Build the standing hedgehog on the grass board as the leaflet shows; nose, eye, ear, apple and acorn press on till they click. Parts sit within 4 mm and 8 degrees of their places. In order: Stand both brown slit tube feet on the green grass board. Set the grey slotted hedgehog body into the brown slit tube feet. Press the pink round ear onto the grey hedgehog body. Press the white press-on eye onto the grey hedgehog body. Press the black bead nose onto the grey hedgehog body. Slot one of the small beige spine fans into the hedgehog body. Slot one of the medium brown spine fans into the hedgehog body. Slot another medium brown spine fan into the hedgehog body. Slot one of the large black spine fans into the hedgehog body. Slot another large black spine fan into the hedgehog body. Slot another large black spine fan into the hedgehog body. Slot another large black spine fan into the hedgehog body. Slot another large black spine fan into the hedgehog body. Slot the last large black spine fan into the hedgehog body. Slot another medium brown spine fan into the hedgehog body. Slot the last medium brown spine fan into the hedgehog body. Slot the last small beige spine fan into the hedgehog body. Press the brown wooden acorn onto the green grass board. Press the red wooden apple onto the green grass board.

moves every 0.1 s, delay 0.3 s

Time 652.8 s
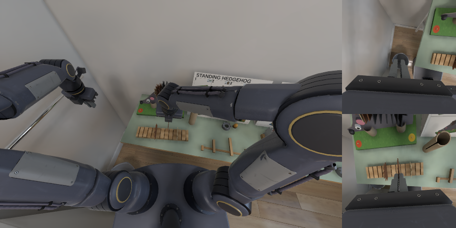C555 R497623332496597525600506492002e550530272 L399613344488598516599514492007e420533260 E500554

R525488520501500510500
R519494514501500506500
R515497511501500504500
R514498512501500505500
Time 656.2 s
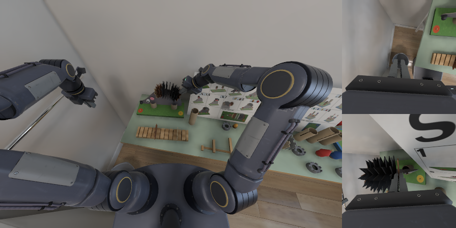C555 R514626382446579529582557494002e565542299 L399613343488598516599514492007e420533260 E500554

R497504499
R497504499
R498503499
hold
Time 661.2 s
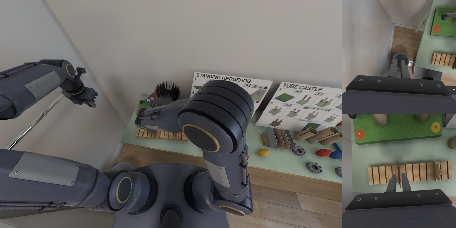C555 R476650332503594534600500493013e517538276 L399613344488598516599514492007e420533260 E500554

R501500499
R501497499
R501486499
R501472500
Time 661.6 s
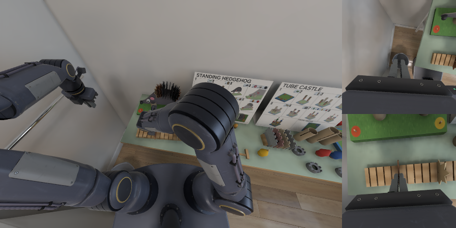C555 R476654332503594534600500493002e513540278 L399613343488598516599514492007e420533260 E500554

R500459499500500501500
R501453499
R503455501501500502500
R504461503501500504500
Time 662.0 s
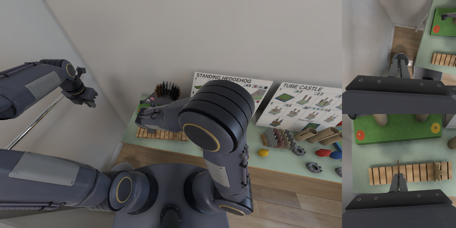C555 R476646332502594534600500493002e517537276 L399613343488598516599514492007e420533260 E500554

R505473502501500504500
R507484502501500504500
R514488506501500507500
R524488510502500511500
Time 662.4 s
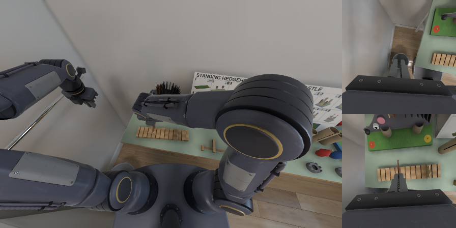C555 R477627333498594535600505493002e530532272 L399613343488598516599514492007e420533260 E500554

R538490516502500516500
R548492521502500519500
R550494523502500520500
R545495521502500518500
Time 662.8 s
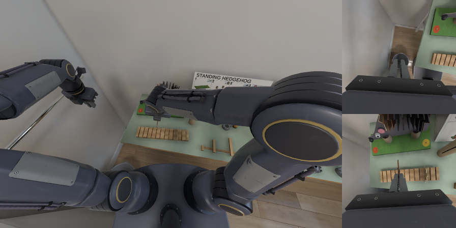C555 R484622337486592537598518493002e542530271 L399613344488598516599514492007e421533260 E500554

R542497520501500517500
R540498519501500516500
R538498519502500514500
R533498517502500512500
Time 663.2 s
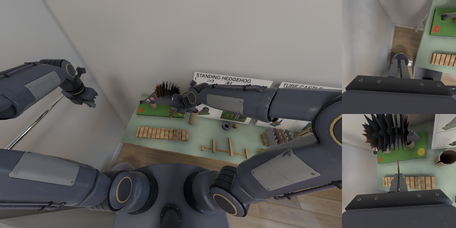C555 R505620347460583539589546494002e565531270 L399613343488598516599514492007e420533260 E500554

R526498514501500510500
R517498511501500507500
R510499512501499503500
R507500524500499502500
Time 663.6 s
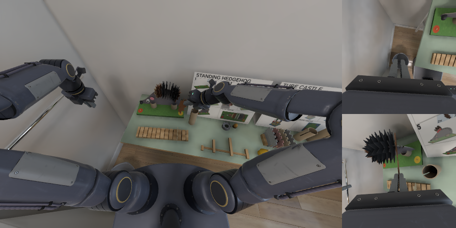C555 R520620355444573540578563494002e575533270 L399613343488598516599514492007e420533260 E500554

R506500539
R503502548
R499504546
R493509532
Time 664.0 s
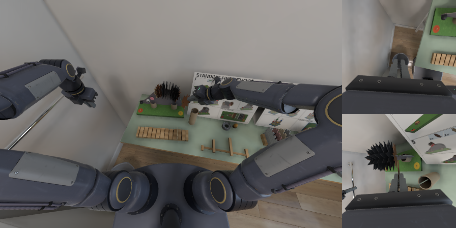C555 R524619364440569540574567495002e577535276 L399613344488598516599514492007e420533260 E500554

R490510514
R494505503
hold
hold
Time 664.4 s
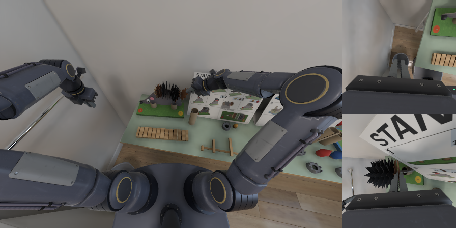C555 R523623381440569539574567495002e574540292 L399613343488598516599514492007e420533260 E500554

hold
R497504501
R494508502
R493510502
R494508501
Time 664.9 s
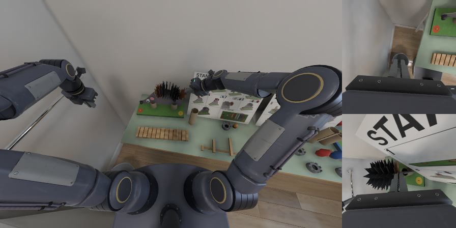C555 R522623381440569540574567495002e573541293 L399613343488598516599514492007e420533260 E500554

R496505500
R499501499
hold
hold
